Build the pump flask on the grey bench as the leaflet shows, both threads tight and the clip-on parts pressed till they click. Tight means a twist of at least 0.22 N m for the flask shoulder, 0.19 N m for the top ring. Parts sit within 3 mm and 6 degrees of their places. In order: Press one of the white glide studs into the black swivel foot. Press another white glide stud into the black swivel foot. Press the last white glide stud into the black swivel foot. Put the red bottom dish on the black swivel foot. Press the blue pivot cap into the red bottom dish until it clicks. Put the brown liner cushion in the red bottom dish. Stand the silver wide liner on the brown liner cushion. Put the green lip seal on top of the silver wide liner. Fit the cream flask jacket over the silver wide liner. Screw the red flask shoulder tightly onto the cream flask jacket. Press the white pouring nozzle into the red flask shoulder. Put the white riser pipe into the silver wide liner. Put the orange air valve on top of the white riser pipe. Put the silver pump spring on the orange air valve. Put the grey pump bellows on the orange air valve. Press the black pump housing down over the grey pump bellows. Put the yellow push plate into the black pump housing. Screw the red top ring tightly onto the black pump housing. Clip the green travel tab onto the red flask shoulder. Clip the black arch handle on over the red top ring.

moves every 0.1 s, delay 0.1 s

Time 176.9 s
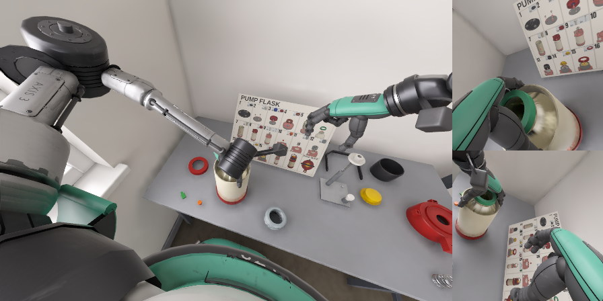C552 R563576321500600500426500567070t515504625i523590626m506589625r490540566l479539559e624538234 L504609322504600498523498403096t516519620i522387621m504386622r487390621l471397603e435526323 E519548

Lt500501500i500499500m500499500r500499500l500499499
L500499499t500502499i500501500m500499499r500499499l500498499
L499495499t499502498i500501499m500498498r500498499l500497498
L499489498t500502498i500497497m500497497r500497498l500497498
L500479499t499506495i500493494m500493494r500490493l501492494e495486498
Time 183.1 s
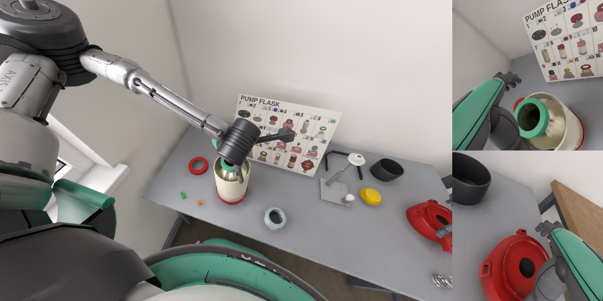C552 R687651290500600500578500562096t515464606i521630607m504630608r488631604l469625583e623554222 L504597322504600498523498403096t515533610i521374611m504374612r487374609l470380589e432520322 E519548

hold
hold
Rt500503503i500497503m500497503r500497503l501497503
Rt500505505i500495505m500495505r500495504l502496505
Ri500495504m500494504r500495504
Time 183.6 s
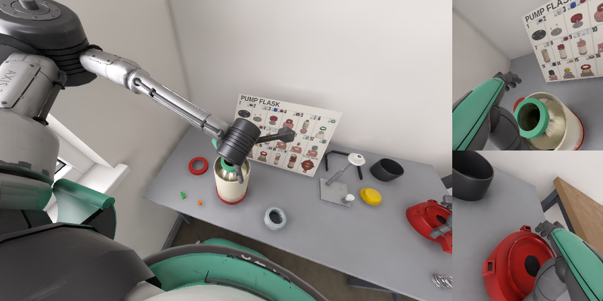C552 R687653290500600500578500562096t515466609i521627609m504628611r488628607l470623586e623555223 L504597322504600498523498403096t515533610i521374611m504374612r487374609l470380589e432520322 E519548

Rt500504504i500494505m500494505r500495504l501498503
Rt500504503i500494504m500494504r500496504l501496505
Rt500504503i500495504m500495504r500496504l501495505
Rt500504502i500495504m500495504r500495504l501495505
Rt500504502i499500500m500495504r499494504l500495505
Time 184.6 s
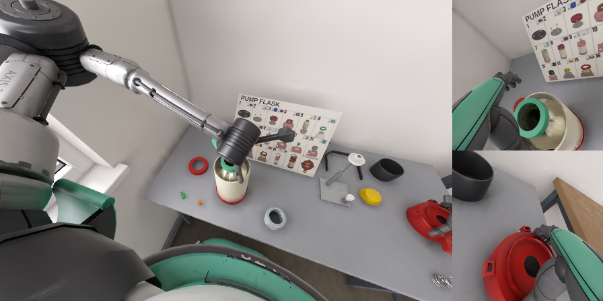C552 R687652290500600500578500562096t515475616i522618616m504618618r487615617l472611598e623555223 L504597322504600498523498403096t515533610i521374611m504374612r487374609l470380589e432520322 E519548

Rt500527508i499481507m500488503r501494502l500497502 L500500500
R500498500r501495502
R500492500m501488503r501495502
R500486500t499525507i498481507m501488503r501495502
R501482500
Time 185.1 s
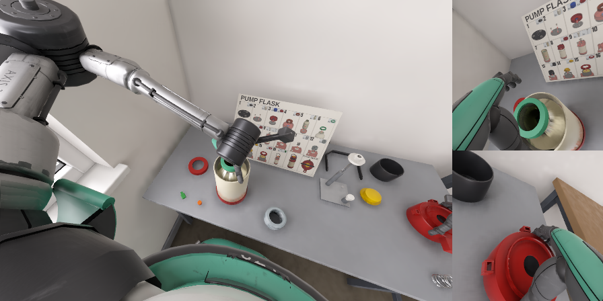C552 R687650290500600500578500562096t517477617i522618617m504617619r487614617l472608600e623553221 L503597322504600498523498403096t515533610i521374611m504374612r487374609l470380589e432520322 E519548

R500485500t497524507i498480507r501494502
hold
hold
R500499500
hold
R499498500 L501499500t500501499i500499499m500499499r500498499l500498497
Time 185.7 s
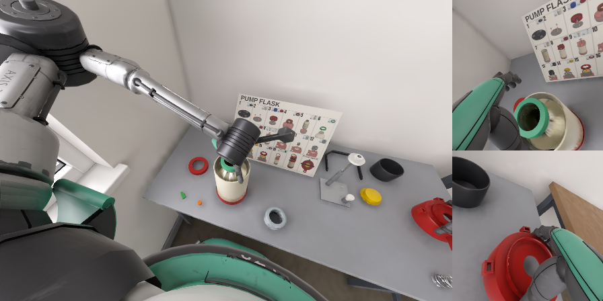C552 R687646290500600500578500562096t516477617i522617617m504617619r487614617l472608600e624551219 L503597322504600498523498403096t515533610i521374611m504374612r487374609l470380589e432520322 E519548

R496494500500497500500t497524507r502494502 L506498501499502501500
R492488501500494500500 L513495502496505501500t500502498i500497498m500497498r500497497l499496496
R485476503500488500500 L527491504492509501500t500503497i500496497m500496497r500497497
R477466504500483500500 L538486506488513501500
R472458505500479500500t497523507 L545481508483517500500l499497496e517495502
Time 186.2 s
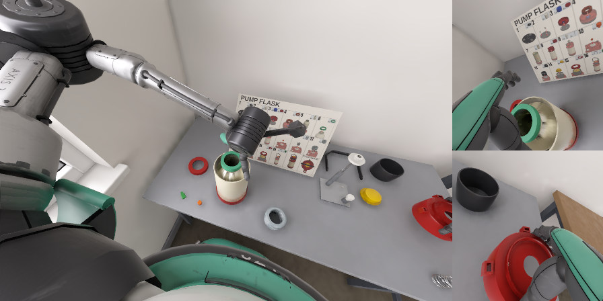C552 R681638291501600500568500573096t515477617i522617617m504617619r487614617l472608600e625545213 L513594323501599488512488401096t515536607i521370608m504370609r487370605l470377586e436519323 E519548

R468455505500477501500 L545477510479519497500e513496501
R467452506500476501500 L539475513477519494500e506502501
R466451506500476501500 L530477515476519491500
R466451506500475501500 L518482518476518488500
R466453506500475501500 L509487521476517485500
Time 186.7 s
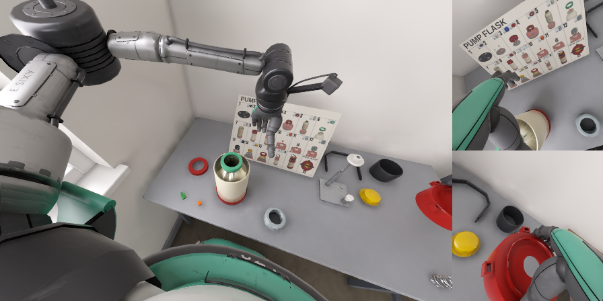C552 R667618294500600500538500592096t515476617i522617618m504616619r487614617l472608600e625537202 L530584328501589455481456412096t515536607i521370607m504369608r487370605l470377585e440520324 E519548

R466452506500475501500 L499493524477515482500
R466452506499476501500t497522507i497481506m502488503 L492498525477513480500
R464453506499475501500e499496493 L485506525478511478500
R462456507500474501500e500499497 L479512524480510476500
R458462508500473501500e501501500 L473520523482507474500
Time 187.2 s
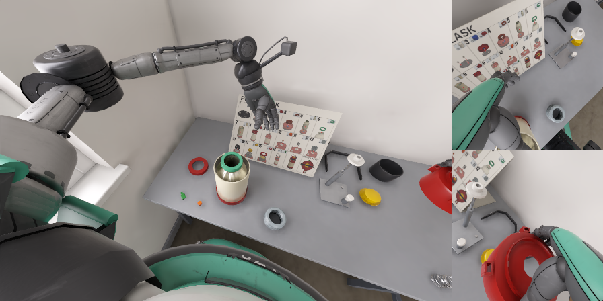C552 R648593296500600500492500600096t515476617i522616618m504616620r487614618l472608600e623530195 L527582339513561422442441444096t515536607i521370607m504369608r487370605l470377585e431538323 E519548

R454466509500473501500 L469524521483505473500
R449474509499473501500 L464532517485502471500
R446481510499473501500 L461538513487499470500
R444489511499474501500 L459543508489495471500e482539479
R442494511500475501500t498522507r501493502 L459545503491493472500e485540476
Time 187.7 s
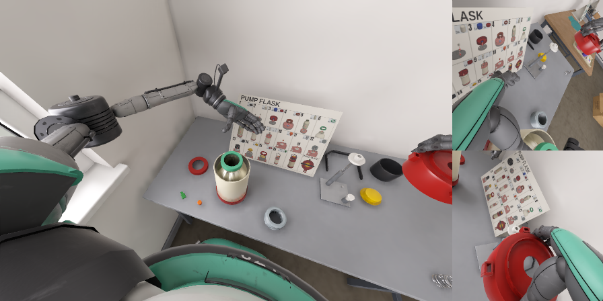C552 R624581301500600500449500586096t515476617i522616618m504616620r487614618l472608600e625531199 L510597346534530411417466457096t515536607i521370607m504369608r487370605l470377585e422558315 E519548

R443498510500475501500 L459546497493490474500e487545470
R443500510500475501500 L460547492494488476500e491549465
R443499511500476501500 L463543488495488480500e495545464
R443500511500476501500t498521507r502494502 L467539487497488483500e501539466
R443500510500476501500 L476529489498491487500e504529474
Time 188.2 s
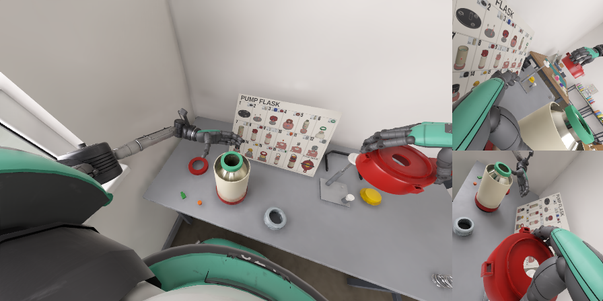C552 R595581305499600499418500557096t515476617i522616618m504616620r487613618l472608600e627536211 L492618343557506418418494442096t515536607i521370607m504369608r487370605l470377585e418579299 E519548

R444500510500476500500e500506538 L485519492498494492500e506518484
R444501510500476500500e498506542 L494509496499498496500e505510493
R444499511500476500500
R443500511500477501500
R443499511500477501500t498520506r502493502
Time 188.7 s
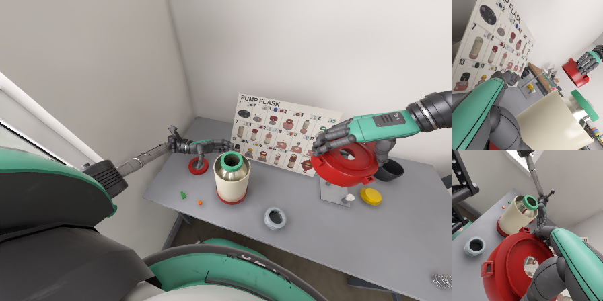C552 R567581310499600499402500519096t515475617i522616618m504616620r487613618l472608600e625539233 L488623341562500421421500438096t515536607i521370607m504369608r487370605l470377585e420584294 E519548

R443500510500476501500
R443500510500476500500e478505553
R443500510501476500500e473503552
R443500510501476500500e469502550
R443500510500476501500e463503550
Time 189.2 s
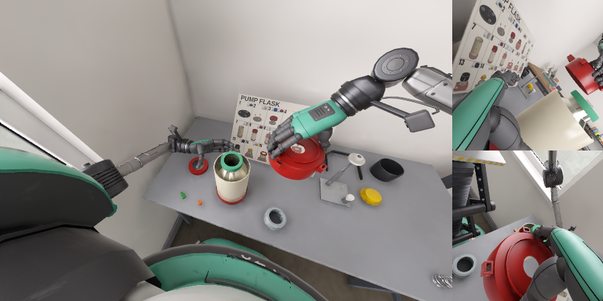C552 R539581315500600499403499477096t516476617i522616618m504616620r487613618l472608600e612543259 L488623341562501421421500438096t515536607i521370607m504369608r487370605l470377585e420584295 E519548

R443500510500477501500e457502549
R443499510500477501500e452501545
R444499510501477500500e448498541
R447501509501477500500e445499536
R454503507501480500500e450497528
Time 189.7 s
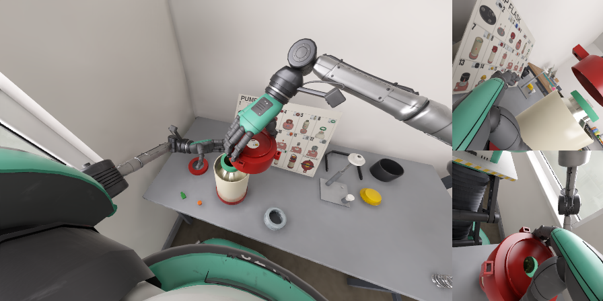C552 R511582320500600498420499440096t516476617i522616618m504616620r487613618l472608600e588543281 L488623341562501421421500438096t515536607i521370607m504369608r487370605l470377585e420584295 E519548

R470507504500488500500e466501516
R488511502501495500500t496518506i496482506m501488503r503492503e486503505
R499509500
hold
hold
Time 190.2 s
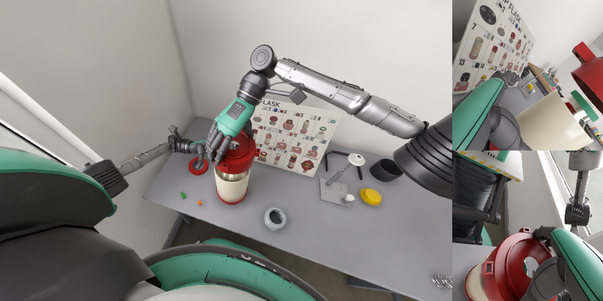C552 R503585321500600499427499431096t515475617i521616618m504615620r487613618l472608600e579544285 L488623341562501421421500438096t515536607i521370607m504369608r487370605l470377585e420584295 E519548

Rr503491503
hold
R499501498 L501499498
R498503495500500501500 L503499494
R498509494 L507499488e494507488
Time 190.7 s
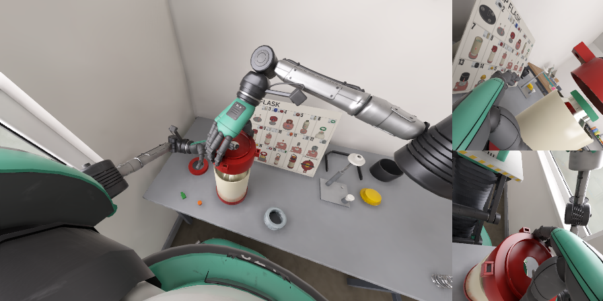C552 R503586320499600499427499432096t515475617i521616618m504615620r487613619l472608600e580544284 L488623340562501421421500438096t515536607i521370607m504369608r487370605l470377585e420585294 E519548

R498516496 L511500482
R499521498499500500500 L514500477
R499522499 L514499476
R500519499 L514499476499499499500
R500515499 L514500477
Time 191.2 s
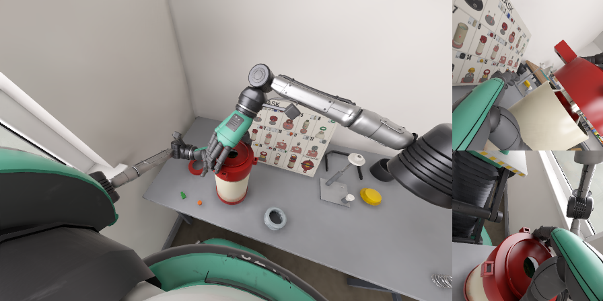C552 R502595319499600498427498432096t515475617i521616618m504615620r487613619l472608600e579549283 L495623330562500421421500438096t515536607i521370607m504369608r487370605l470377585e415588286 E519548

R501510500r503490503 L513500479
R500508500 L510499484
R500506500 L506499491
hold
L501500499
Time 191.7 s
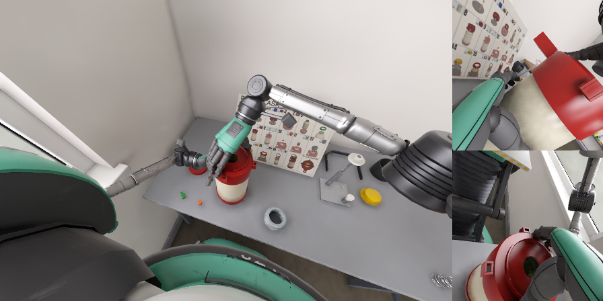C552 R503599319499600498427498432096t516475617i521616618m504615620r487612619l472608600e579551283 L499623323562499422422500438096t515536607i521370607m504369608r487370605l470377585e413589282 E519548

hold
hold
L499500503
L499500505t500497502i500504503m500503502r500503503l501503504
Lt500495505i500507506m500506505r500505505l502505506
Lr500506505l501505506
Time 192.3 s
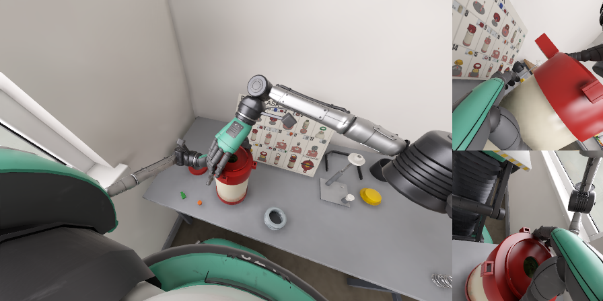C552 R503599319499600498427498432096t516475617i521616618m504615620r487612619l472608600e579551283 L499623324562499422422500438096t515534609i521374610m504372611r487372608l471380589e414589283 E519548

Lt500497503i500506504m500505504r500506505l501505505
Lt500497502i500506505m500505504r500506504l500505505
Lt500497502i500505504m500505504r500506504l500505504
Lt500497502i500505504m500505504r500506504l500505504
Lt500497502i500507504m500505503r500505503l500505503
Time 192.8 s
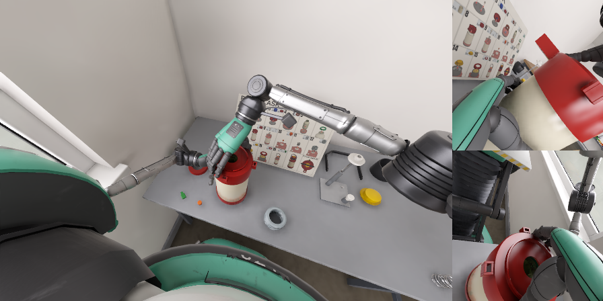C552 R503599319499600498427498432096t516475617i521616618m504615620r487612619l472608600e579551283 L499623324562499422422500438096t515528614i521382617m504381617r487382615l472388597e414589283 E519548

Lt500496502i500507504m500505503r500505503l500505504
Lt500496503i500507504m500505504r500505503l500505504
Lt500495503i500501500m500505503r500504503l500505503
Rt495519505i497482505r503490503 Lt500495503m500505503r500504503l501505503
Lt500495502r500505503l500499500
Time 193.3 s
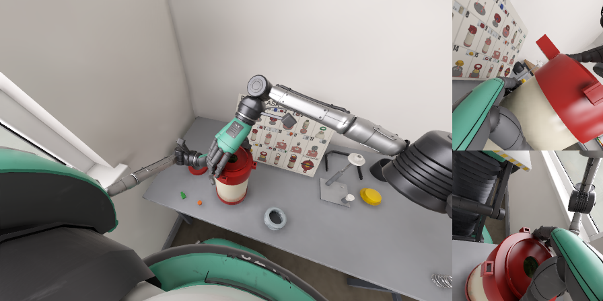C552 R502599319499600498427498432096t516475617i521616618m504615620r487612619l472608600e579551283 L499623325562499422422500438096t515521618i521387620m504387622r487388619l472395602e414589283 E519548

Lt500496502m500501500r500501500l500498499
Rt495518505i497481506m501487502r503488504 Lt500495503i500499500
Lt500498501i499500500m500503501r500503501l500501500
Lt500495501i500503501m500505501r500503501
Lt501493501l500501500
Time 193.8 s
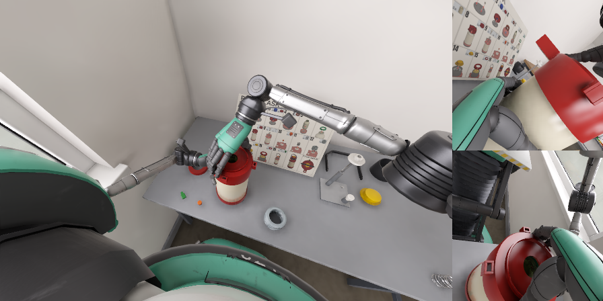C552 R503599319499600498427498432096t516477617i522616618m504616620r487613619l472608600e579551283 L499623325562500422422500438096t515518620i521387620m504387622r487388619l472395601e414589283 E519548

Lt500493502i500504502m500506502r500504501l500498499
hold
L500499500m500507502
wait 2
R500500500500508500500t493518505e508498497
R499500500500518500500
R499500499500530500500
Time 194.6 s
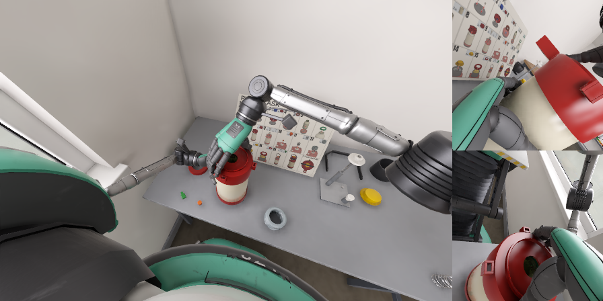C552 R502599319499600498420498440096t516477617i522616618m504616620r487613619l472608600e582551282 L499623325562499422422500438096t515517620i521388620m504388623r487389619l472393600e414589283 E519548

R499501499500538500500
R499501500500544500500e534498481
R498500500500548501500
R498500501500550501500
R498500501500550500500e520494486 Lt500495501i500503501r501504501l500501500
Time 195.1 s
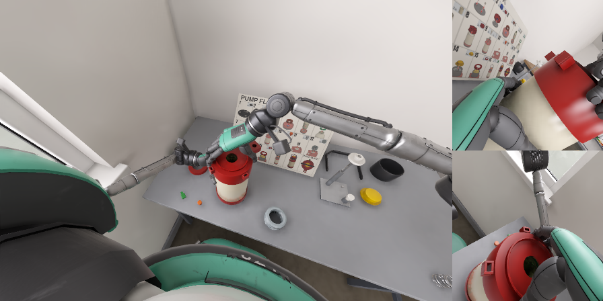C552 R501599319498600500401498511096t516476617i522616618m504616620r487613619l472608600e597549273 L499623325562499422422500438096t515517620i521387620m504388623r487389619l472393600e413589283 E519548

R498501501500549500500e510502491
R498501501500548500500
R498501502500549501500
R498500503500550501500i497480506r503488503
R499500503500551501500
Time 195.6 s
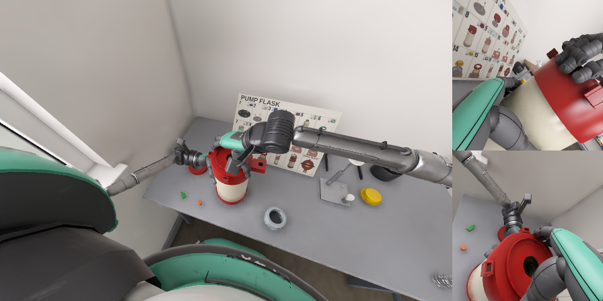C552 R500599319498600501442498581096t515476617i522616618m504616620r487613619l472608600e597552272 L499623325562499422422500438096t515517620i521387620m504388623r487389619l472394600e413589283 E519548

R499501503500551500500
R499501503500551500500e462511520 Lt499496501l500499500
R500501503500551499500e457505521
R501501503499551499500 L500500499
R501501503499550499500e453506516
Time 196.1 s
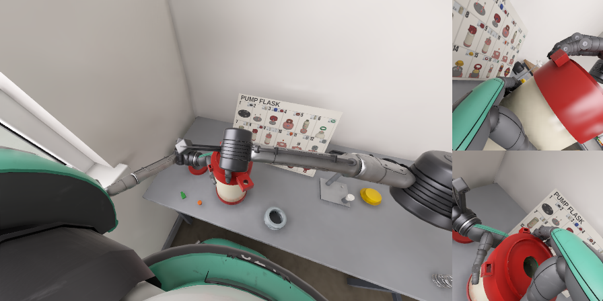C552 R500600321499600502525498597096t515476617i522616618m504616620r487613619l472608600e579559280 L499623325562499422422500438096t515517620i520387620m504388623r487389619l472393600e414589283 E519548

R501502502499548499500e458492518
R501501501499544499500e464468521
R501501501499536499500t496518505m501486503r504487504e472460518
R501501501499527500500e479465512
R501500500498516500500
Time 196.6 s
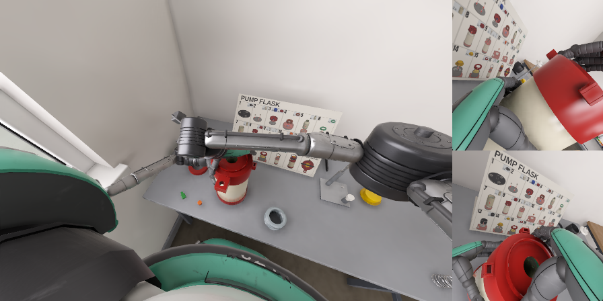C552 R501600322501600503580497560096t514476617i522616618m504616620r488613619l472608600e563547288 L499623325562499422422500438096t515517620i521387620m504388623r487389619l472393600e414589283 E519548

Rt498516506i497484505m501489502r503491503
Rt498506502i499494502m500496501r501496501e499497501
Rt500500499i500501500m500501500r500501500
Rt500499499i500501499m500501499r500501499l500501499
Rt502498499i500501499m500501499r501501499l500503498
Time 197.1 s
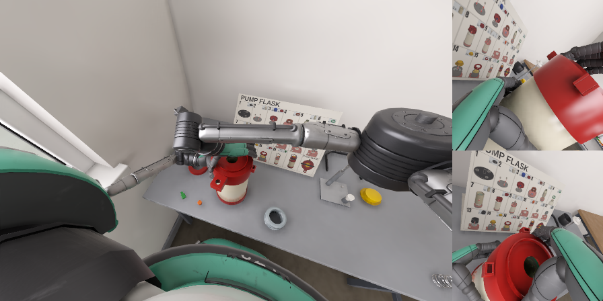C552 R501600321501600501584498555096t514475616i522618617m504618619r487616618l472608599e562545289 L499623325562499422422500438096t515517620i521387620m504388623r487389619l472393600e414589283 E519548

Rt498498498i500501498m500501498r501501498
Rt499495496i500505496m500506495r501504497l500506495
Rt498491490i499511491m500510491r500514488l499511489
Rt501490488m500510491r500511491
Rt502495494r500507493l498508491
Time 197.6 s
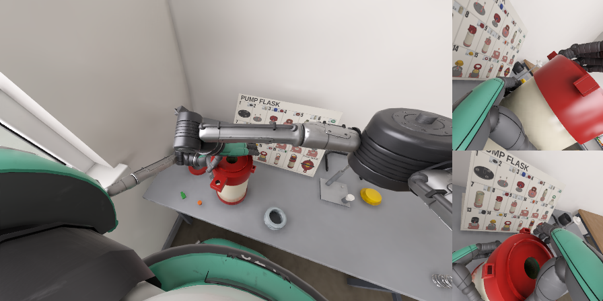C552 R501600321501600501584498555096t513465607i521628608m504628610r487627608l471620589e562545288 L499623324562499422422500438096t515517620i521388620m504388623r488389619l472393600e414589282 E519548

Rt502498499r500504496l498505494
Rr500503498
Rt501500501
hold
R500499500
R500493500e500493501
R500486500e500486502
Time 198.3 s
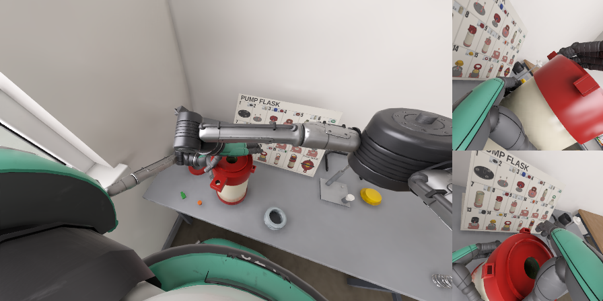C552 R501599322501600501584498555096t516464606i521630607m504630608r487631605l469625583e562544289 L499623324562499422422500438096t515517620i521388620m504388623r488389619l472393600e414589283 E519548

R500483499e500483502
R500485499500499500500e500485502
R500490500500493500500
R499496500500484500500
R499498499500473500500
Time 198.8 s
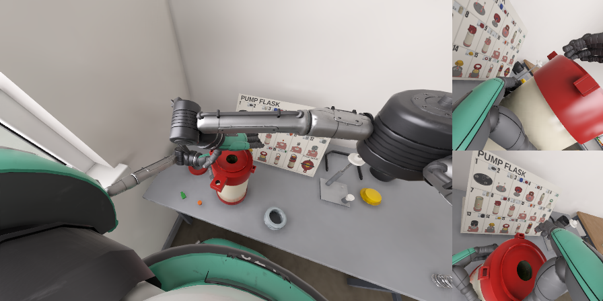C552 R501593321501600501582498557096t516464606i521630607m504630608r487631605l469625583e563538289 L499623324562499422422500438096t515517620i521388620m504388623r488389619l472393600e414589283 E519548

R499499498501464500500
R499499498501458500500e535484492
R499499498501454500500
R499499498500452500500
R500499498500451500500e544491481
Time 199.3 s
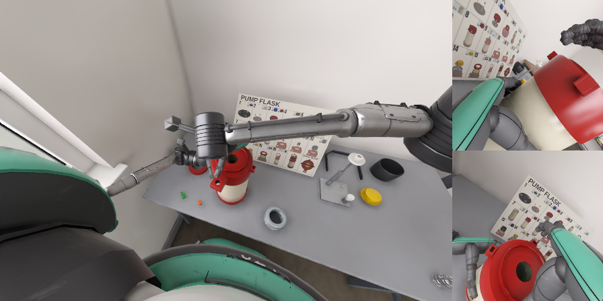C552 R500593321500600502534498594096t516464606i521630607m504630608r488631605l469625583e576532286 L499623324562499422422500438096t515517620i521388620m504388623r488389619l472393600e413589283 E519548

R501500497500452500500 Li500502500r499504501l500501501
R501499497501452501500e538492478
R501500497500452501500
R501500498500452501500 Lr500503501l500502501
R501499499500455501500e513488489
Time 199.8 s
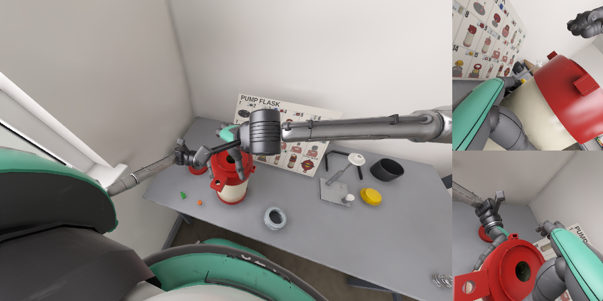C552 R500593319499600501445499584096t516464606i521630607m504630608r488631605l469625583e597527276 L499623324562499422422500438096t515517620i521388620m504388623r487389619l472394601e413589283 E519548

R502499500500458501500l501499501
R502499501500461501500 Li500502501l500499499
R502500500500462500500
R502500500500462500500l500499501
R502500499500458500500
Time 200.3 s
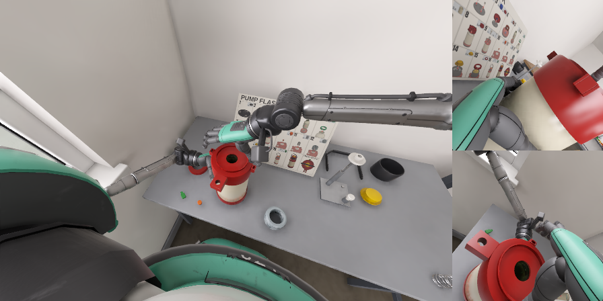C552 R501593319499600500406499534096t516464606i521630607m504630608r488631605l470624584e598527274 L499623324562499422422500438096t515517620i521388620m504388623r487389619l472394601e413589282 E519548

R502500499499454501500l500500501
R502500500499454500500
R502500500500457500500l500501499
R501500500500465500500
R501501500500474500500e477502511
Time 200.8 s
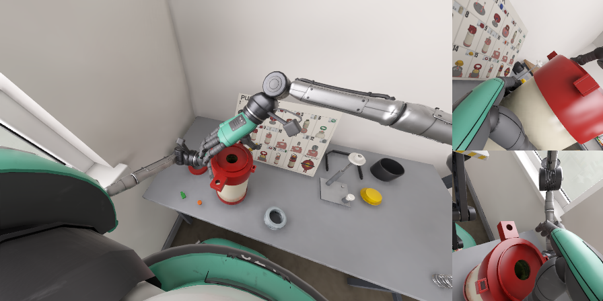C552 R502593318498600499408498461096t516464606i521630607m504630608r488631605l469624585e589539280 L499623324562499422422500438096t515517620i521388620m504388623r487389619l472394601e413589282 E519548

R501506500500485499500
R501512500
R500517500
R500516501
R500510500
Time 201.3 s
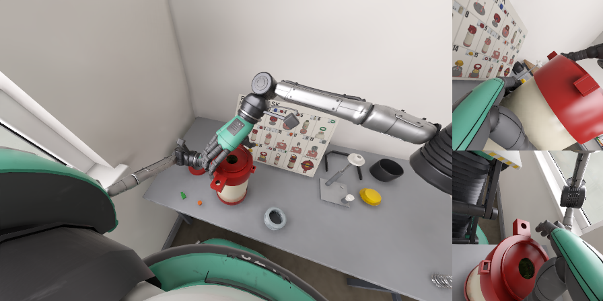C552 R502598319498600498420497440096t516464606i521630607m504630608r488631605l470624585e583543283 L499623325562499422422500438096t515517620i521388620m504388623r487389619l472394601e414589283 E519548

Rt500502502i500498502m500498502r500497502l501497503
Rt500505505i500495505m500495505r500494505l502495506
Rl501495506
Rt500504503i500495504m500495504r500495504l501495505
Rt500503502i500494504m500495504r500495504l500495505
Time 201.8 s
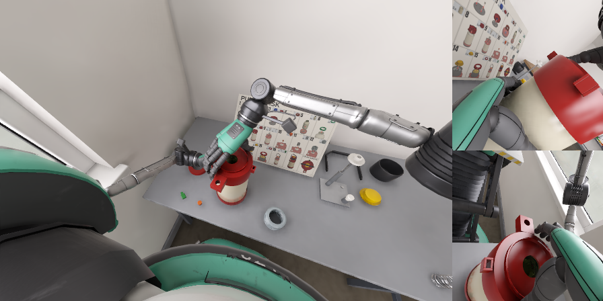C552 R502600319498600498420498440096t515468611i521625611m504625613r488625609l472617592e583544283 L499623325562499422422500438096t515517620i521388620m504388623r487389619l472394601e414589283 E519548

Rt500498498i500494504m500495504r500495504l500495504
Ri500495504m500495504r500495504l500495504
Ri500496503m500495503r500495504l500495503
Ri500495504m500495504r500495504l500495503
Ri501494504m500495503r500494504l500495503
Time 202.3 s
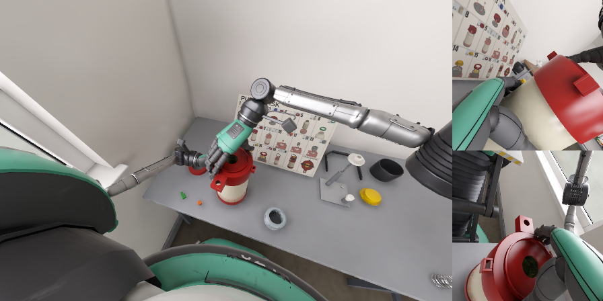C552 R502600319498600498420498440096t515466609i521619616m504617618r488617616l472608599e583544283 L499623325562499422422500438096t515517620i521388620m504388623r487389619l472394601e414589283 E519548

Ri501495503m500495504r500494504l500496503
Rt500504503i500495502m500498500r500495502l500501500
Rt500514508i500489504m500495500
Rt500524512i500484505m500492500r500494502
R501501500500504500500t500525511i500481506m500491502
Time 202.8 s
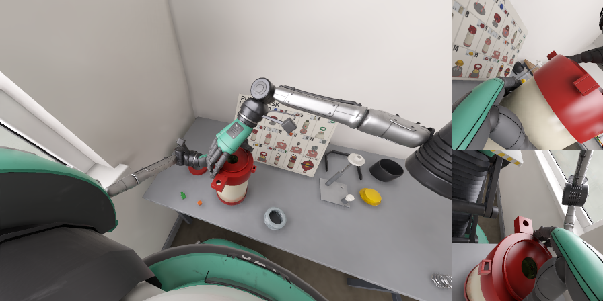C552 R502600319498600498420497440096t516472615i521615619m504614620r488611619l472607601e583544283 L499623325562499422422500438096t515517620i521387620m504388623r487389619l472394601e414589283 E519548

R500502500500511500500t498520507i500479506m500488502r500492502
R500502500500521500500r501491503e518497492
R500502500500532500500t497518506
R500502500500540501500t496518506r501492502
R499502500500546501500e529485483
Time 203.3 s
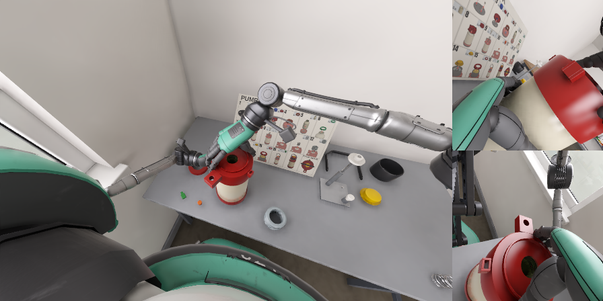C552 R502599319499600499403499476096t517475617i521615618m504614620r488611619l472607600e592541279 L499623325562499422422500438096t515517620i521387620m504388623r487389619l472394601e414589283 E519548

R499502500500547501500t495517505r501491502
R499502500500544501500
R499502500500540501500t495515505i499479506m500487503r501492502
R499503500500539501500e507498495
R499503500500540501500t494514505e505517496
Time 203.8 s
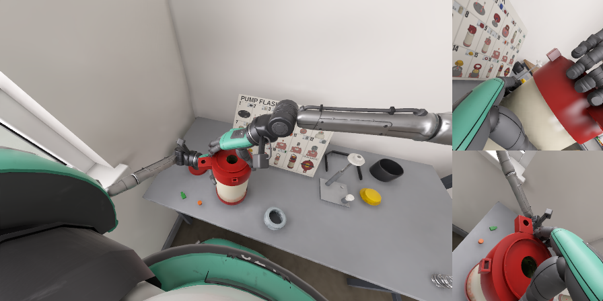C552 R501600319499600500409499541096t517475617i521615618m504614620r488611619l472607600e598532275 L499623325562499421421500438096t515517620i521387620m504388623r487389619l472394601e414589283 E519548

R499503501500543501500
R499503502500546501500t495514504
R499503502500549501500
R500503502501550501500t495513504i499479506
R500504502501550500500e467515519
